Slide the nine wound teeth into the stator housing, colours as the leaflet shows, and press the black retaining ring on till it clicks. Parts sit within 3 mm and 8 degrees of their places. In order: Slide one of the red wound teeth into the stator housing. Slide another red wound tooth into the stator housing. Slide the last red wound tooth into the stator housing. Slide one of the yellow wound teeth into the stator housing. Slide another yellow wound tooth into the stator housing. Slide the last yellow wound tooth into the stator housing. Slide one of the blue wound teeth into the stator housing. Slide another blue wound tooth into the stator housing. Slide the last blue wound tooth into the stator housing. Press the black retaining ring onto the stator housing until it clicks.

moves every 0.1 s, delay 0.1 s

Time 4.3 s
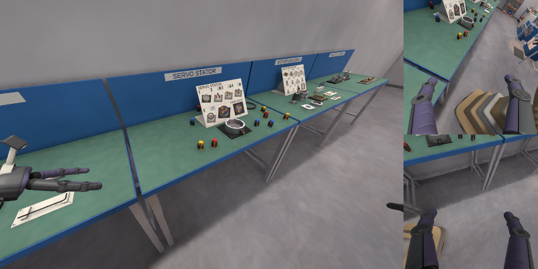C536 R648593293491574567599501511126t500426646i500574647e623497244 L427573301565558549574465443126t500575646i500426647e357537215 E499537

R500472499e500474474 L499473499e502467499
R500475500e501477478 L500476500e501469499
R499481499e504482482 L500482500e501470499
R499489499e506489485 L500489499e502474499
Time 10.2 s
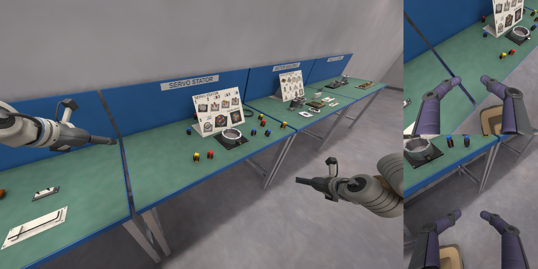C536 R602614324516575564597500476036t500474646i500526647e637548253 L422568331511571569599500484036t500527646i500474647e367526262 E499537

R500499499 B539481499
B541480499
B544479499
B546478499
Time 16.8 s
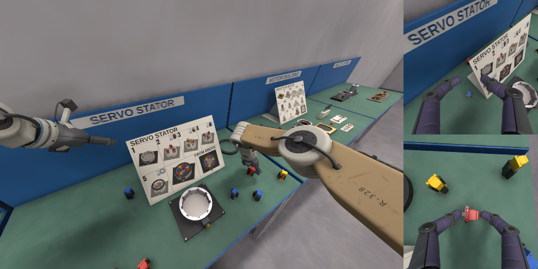C536 R565639361537590523552500415036t500474646i500526647e558551300 L422568331511571570599500484036t500527646i500474647e368526262 E499537

hold
hold
hold
Rt500509500i500491500
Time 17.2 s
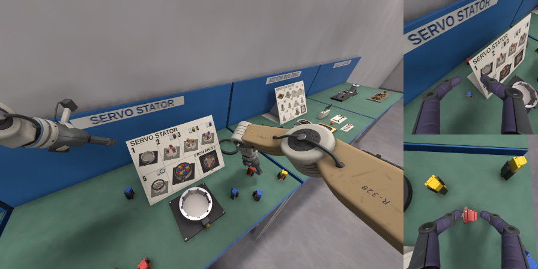C536 R566639360537590523552500415036t500474646i500526647e559550300 L422568331511571570599500484036t500527646i500474647e368526262 E499537

Rt500512500i500488500
Rt500502499i500497499
Rt500510496i500483494
Rt500523489i500467483
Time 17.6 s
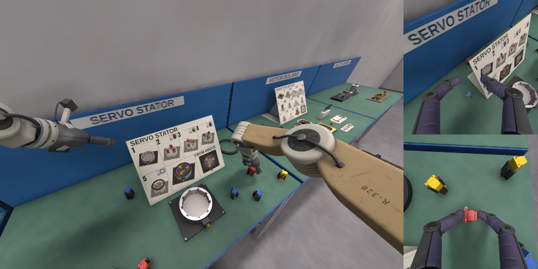C536 R566639360537590523552500415022t500480646i500519646e559550300 L422568330511571570599500484036t500527646i500474647e368526262 E499537

Rt500532482i500457472
Rt500531483i500459473
Rt500531482i500458472
Rt500530483i500457472
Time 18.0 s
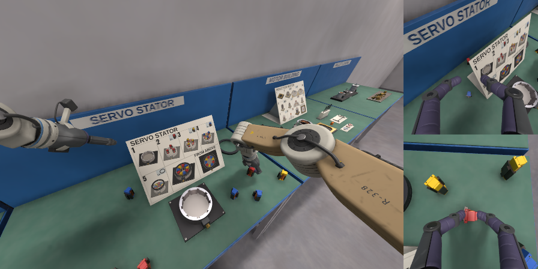C536 R566639360537590523552500415017t500483645i500517645e559550300 L422568330511571570599500484036t500527646i500474647e368526262 E499537

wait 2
R501486498
R499474496500498500500
R492464490500490500500
R482460483499480500500
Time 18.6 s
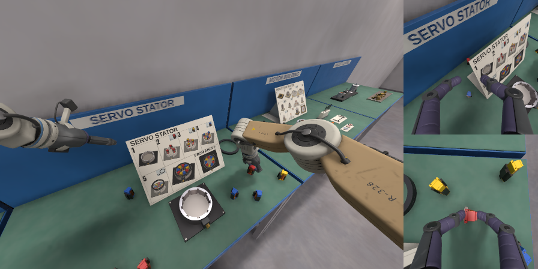C536 R565634360537590524553500415017t500483645i500517645e561546301 L422568330511571570599500484036t500527646i500474647e368526262 E499537

R473465476499472500500
R467476473499468500500
R463485471499467500500
R462490470499467500500
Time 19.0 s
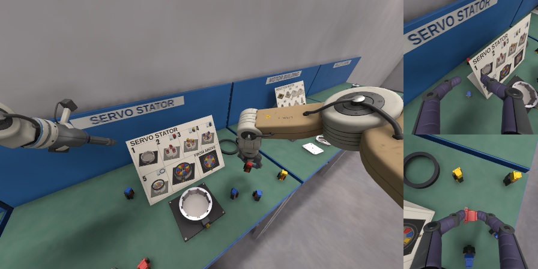C536 R554621352527590535580500439017t500483645i500517645e572530300 L422568330511571570599500484036t500527646i500474647e368526262 E499537

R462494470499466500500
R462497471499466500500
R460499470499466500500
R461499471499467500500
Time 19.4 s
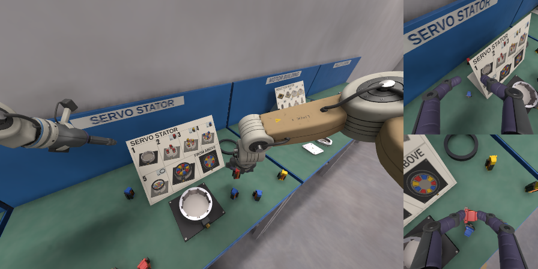C536 R538619341508590543599499484017t500483645i500517645e574525299 L422568331511571570599500484036t500527646i500474647e368526262 E499537

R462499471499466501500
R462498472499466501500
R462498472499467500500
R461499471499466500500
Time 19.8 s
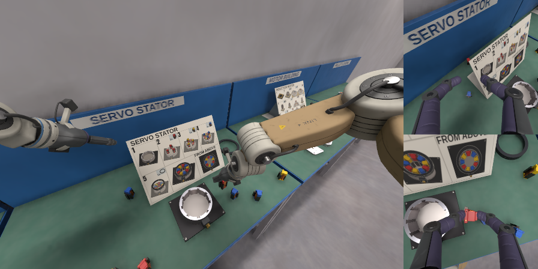C536 R521619330488590542595499531017t500483645i500517645e574524299 L422568331511571570599500484036t500527646i500474647e368526262 E499537

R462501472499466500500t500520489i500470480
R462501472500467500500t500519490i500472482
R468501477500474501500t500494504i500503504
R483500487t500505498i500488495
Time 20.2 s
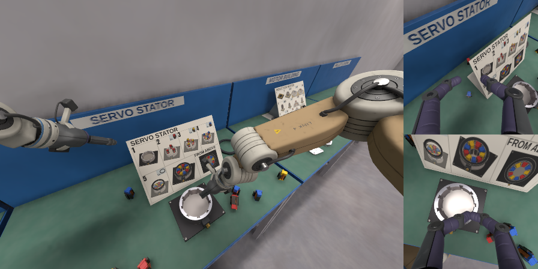C536 R504619318471590531570498572000t500494641i500504641e570525299 L422568331511571570599500484036t500527646i500474647e368526262 E499537

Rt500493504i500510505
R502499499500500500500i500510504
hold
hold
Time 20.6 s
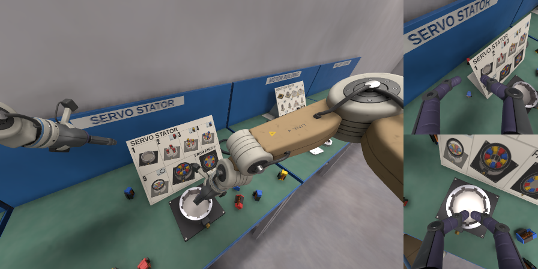C536 R499619315467590527561499579001t500489644i500507644e568525300 L422568331511571570599500484036t500527646i500474647e369526263 E499537

R513500497498505502500t500492500i500509500
R525502495496512503500t500490500i500511500
R534503494494520506500
R535503494493525507500t500496500
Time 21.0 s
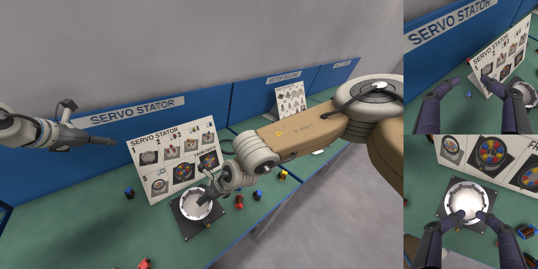C536 R504620314467590527567502574023t500480646i500519646e573526300 L422568331511571570599500484036t500527646i500474647e369526262 E499537

R535503495493528509500
R533503494494528510500
R534504494495528510500
R534504495496528511500
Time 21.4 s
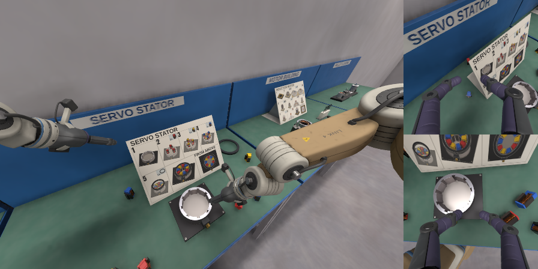C536 R518622312467589531588517544032t500476646i500524647e587530298 L422568331511571570599500484036t500527646i500474647e368526262 E499537

R535505494496528511500e535512489
R534506495498528511500e531512488
R533507495500528512500e532516488
R532509496501528512500e532522484
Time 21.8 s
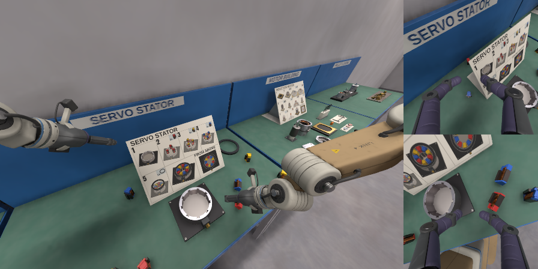C536 R531624311467586540594533505032t500476646i500524647e601535294 L422568331511571570599500484036t500527646i500474647e368526262 E499537

R531513498501526511500
R527516500502522509500
R517518503502514505500
R506517505
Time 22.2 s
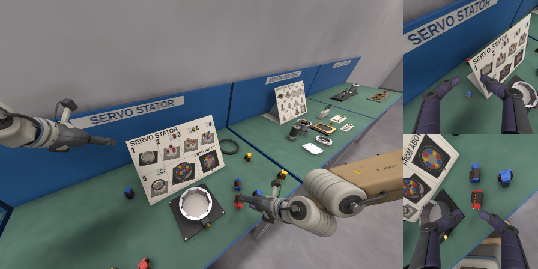C536 R544629311472580552584548473032t500476646i500524647e614545286 L422568331511571569599500484036t500527646i500474647e368526262 E499537

R499510504
hold
hold
R500498499
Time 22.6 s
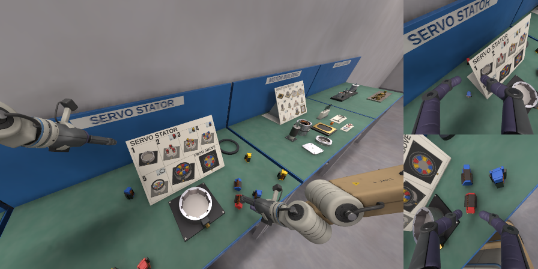C536 R545634312473579555581549469032t500476646i500524647e616551284 L422568331511571569599500484036t500527646i500474647e368526262 E499537

R500500500
R497509506
R494519512
R492522512
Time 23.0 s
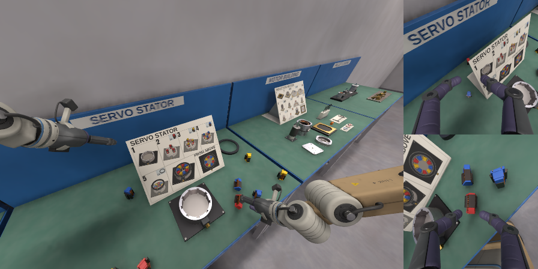C536 R545636314473579555581549469032t500476646i500524647e616552284 L422568331511571570599500484036t500527646i500474647e368526263 E499537

R492518508
R494514504
R495509502
R497504500
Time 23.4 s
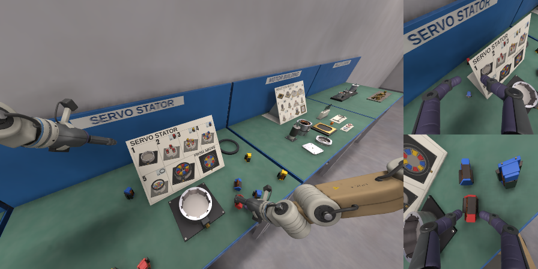C536 R542644318473579555581549469032t500476646i500524647e613559285 L422568331511571569599500484036t500527646i500474647e368526262 E499537

R499501499
hold
hold
hold
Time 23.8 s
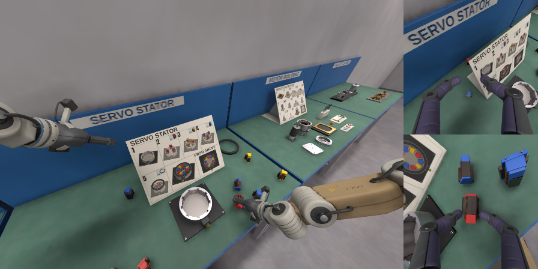C536 R541645318473579555581549469032t500476646i500524647e612560285 L422568331511571570599500484036t500527646i500474647e368526262 E499537

hold
R500499500
R499499501
hold
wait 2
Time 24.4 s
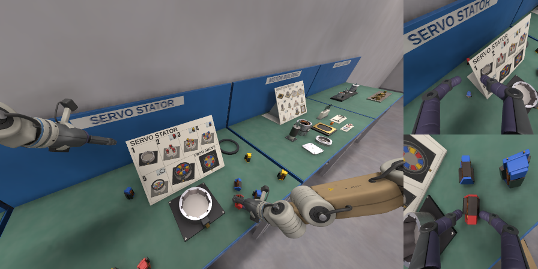C536 R541646318473579555581549469032t500476646i500524647e611560286 L422568331511571570599500484036t500527646i500474647e368526262 E499537

Rt500512500i500488500
hold
Rt500505500i500495500
Rt500503497i500493496
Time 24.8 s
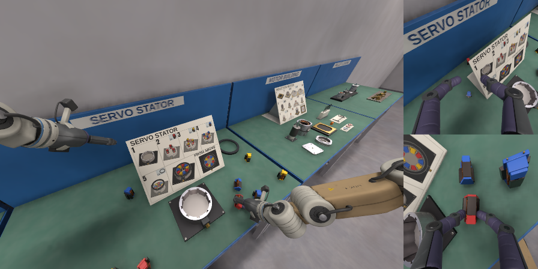C536 R541645318473579555581549469019t500483647i500518647e611560286 L422568331511571570599500484036t500527646i500474647e368526263 E499537

Rt500506497i500488495
Rt500511497i500485495
Rt500511497i500485495
Rt500511496i500483494
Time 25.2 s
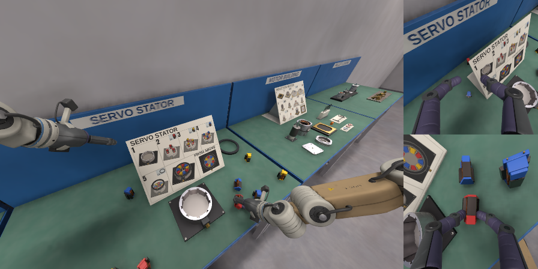C536 R541645318473579555581549469018t500484646i500518647e611560286 L422568331511571570599500484036t500527646i500474647e368526262 E499537

Rt500511496i500481493
Rt500512495i500480492
Rt500513495i500479492
Rt500514495i500478491
Rt500515494i500476490
Ri500475489
Rt500516493i500474488
Rt500517492i500473487
Rt500518492i500472487
Rt500519492i500471486
Rt500510496i500484494
Rt500499500i500499500
Rt500498500i500502500
Rt500496500i500505500
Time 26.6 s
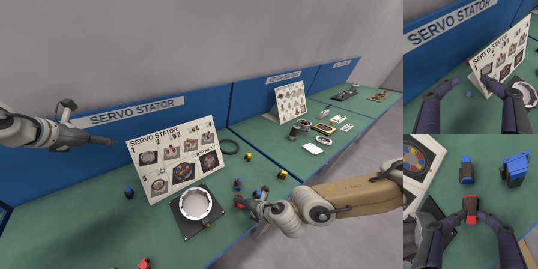C536 R541645318473579555582549469017t500484646i500518647e611560286 L422568331511571570599500484036t500527646i500474647e368526263 E499537

Rt500492500i500508500
Rt500492500i500505500
hold
Rt500499500i500500499
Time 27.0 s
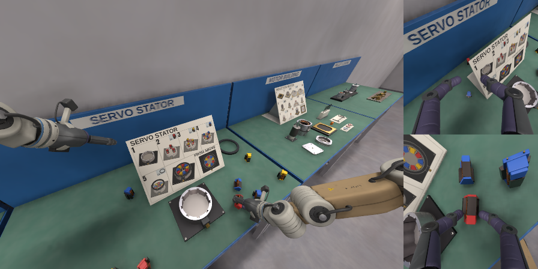C536 R541646318473579555581549469032t500476646i500524647e611560286 L422568331511571570599500484036t500527646i500474647e368526262 E499537

Rt500501500
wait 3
R501499499
R502499500500500499500
hold
hold
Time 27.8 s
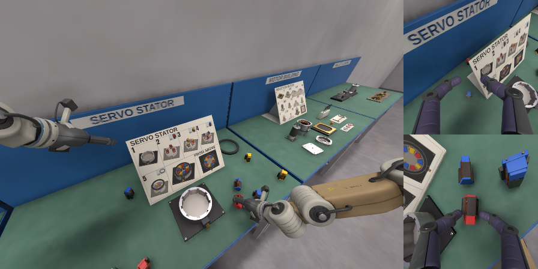C536 R541646318473579555582549469032t500475646i500524646e611560286 L422568331511571570599500484036t500527646i500474647e368526262 E499537

hold
Rt500512500i500489500
hold
Rt500505500i500492500
Rt500509496i500488495
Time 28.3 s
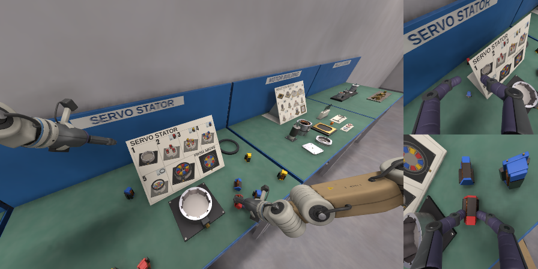C536 R541645319474579555582548469018t500483647i500517647e611560286 L422568331511571570599500484036t500527646i500474647e368526263 E499537

Rt500521489i500471484
Rt500525487i500466480
Rt500517492i500474487
hold
Rt500521489i500470483
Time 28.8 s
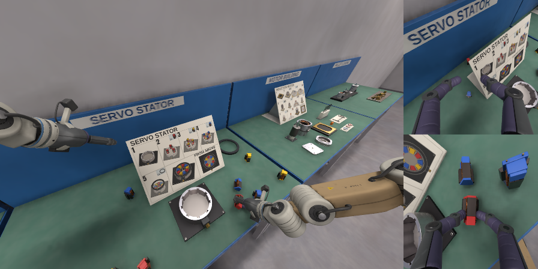C536 R541645319474580555582548469017t500484646i500517647e611560286 L422568331511571570599500484036t500527646i500474647e368526262 E499537

Rt500524488i500466480
Rt500527485i500462476
R500494499t500531482i500457470
R500484499
R500475499t500528484i500459473e500482505
R500472499t500523488i500466480e499478507
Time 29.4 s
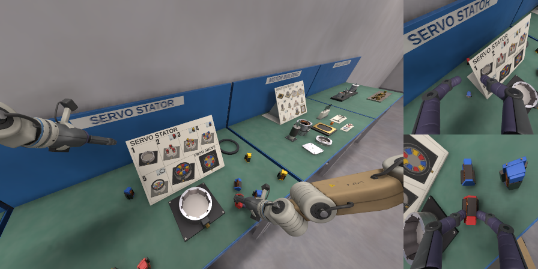C536 R541642318474580554582548469016t500484645i500517647e611558286 L422568331511571570599500484036t500527646i500474647e368526262 E499537

R499478498498502503500t500526486i500462476e500482504
R498490497493505508500t500529483i500458472
R497500495485510515500t500530482i500458471
R495505492477516523500i500458472
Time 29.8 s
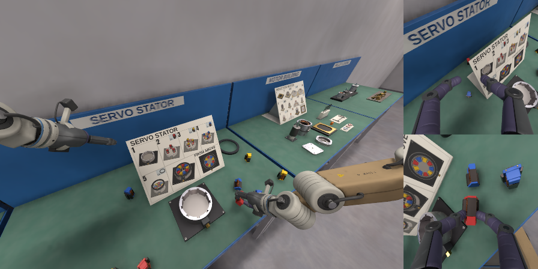C536 R540636318470581550576552462015t500485645i500516646e612552287 L422568331511571570599500484036t500527646i500474647e368526262 E499537

R494505491472520529500
R494503491471521532500
R496501492471521532500
R497499494472521531500
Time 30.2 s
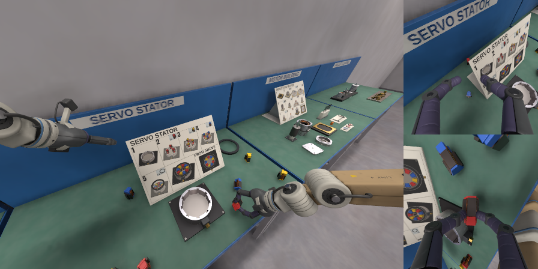C536 R537638314448580530538553424014t500485645i500516646e620554280 L422568331511571570599500484036t500527646i500474647e368526262 E499537

R500497496474520530500
R502496496476519529500e511514481
R505495496477517528500e509513482
R507494497479515527500e507514483
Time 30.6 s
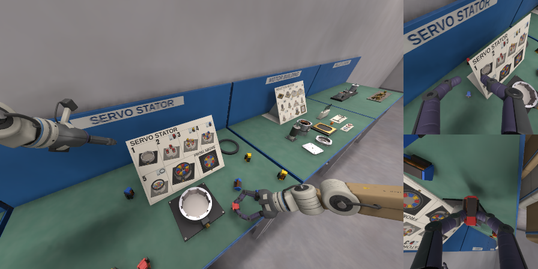C536 R536637312427565521500531405014t500485645i500516646e626560271 L422568331511571570599500484036t500527646i500474647e368526262 E499537

R508497498483512523500
R507504498489508516500
R504510498494505509500
R501513498
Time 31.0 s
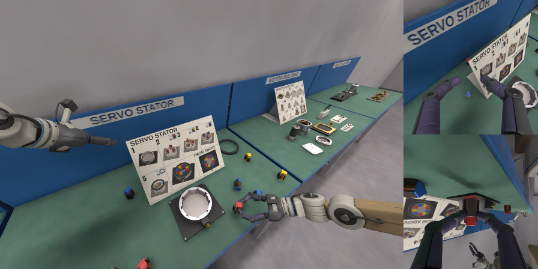C536 R539638311413543522477502403014t500485645i500516646e628566265 L422568331511571570599500484036t500527646i500474647e368526263 E499537

R500510499500501501500
R500504499
hold
hold
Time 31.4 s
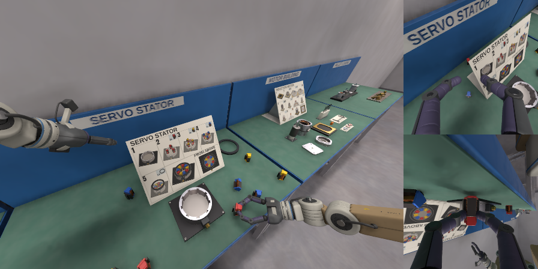C536 R539641311412542523476501403014t500485645i500516646e626569265 L422568331511571570599500484036t500527646i500474647e368526263 E499537

hold
R500499499
R500500499
R500501499
R500502499
R499502500500500499500
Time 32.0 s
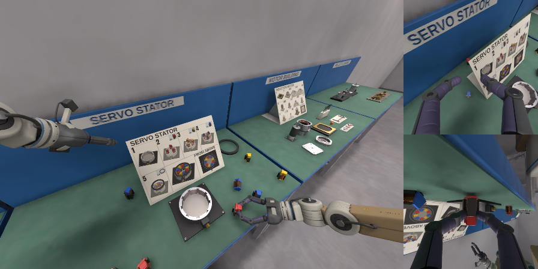C536 R539642311412542523476501403014t500485645i500516646e626570265 L422568331511571570599500484036t500527646i500474647e368526263 E499537

R499502500
R500501499
R500501499
R500500499
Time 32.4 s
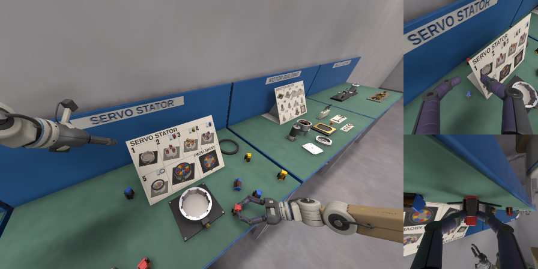C536 R538643312412543522476501403014t500485645i500516646e626570266 L422568331511571570599500484036t500527646i500474647e368526263 E499537

R500498499
hold
hold
hold
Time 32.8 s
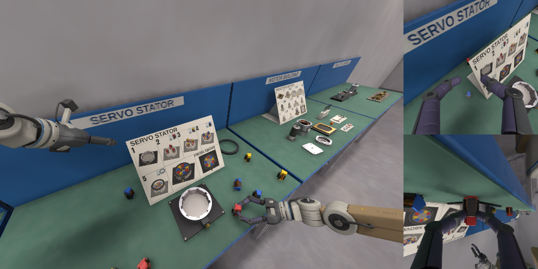C536 R538643312412543522476501403014t500485645i500516645e626570266 L422568331511571570599500484036t500527646i500474647e368526263 E499537

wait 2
R500499499t500526485i500464478
Rt500512495i500483493
Rt500499500i500501500
Rt500497500i500502500
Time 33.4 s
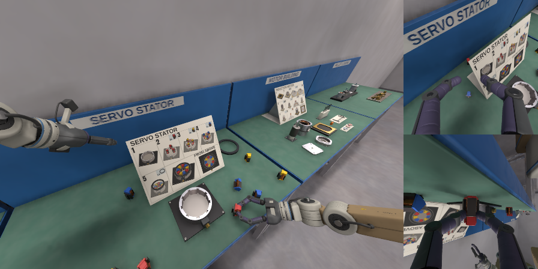C536 R538643312412543522476501403015t500484645i500516646e626570266 L422568331511571570599500484036t500527646i500474647e368526263 E499537

Rt500496500i500504500
Rt500491500i500508500
Rt500492501i500508501
Ri500505501
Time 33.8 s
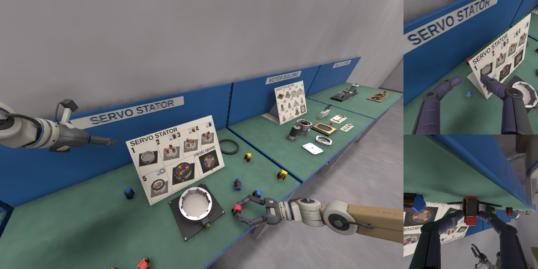C536 R538643312412543522476501403029t500477645i500523646e626570266 L422568331511571570599500484036t500527646i500474647e368526263 E499537

hold
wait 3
R500489498
R500480498
R500475499
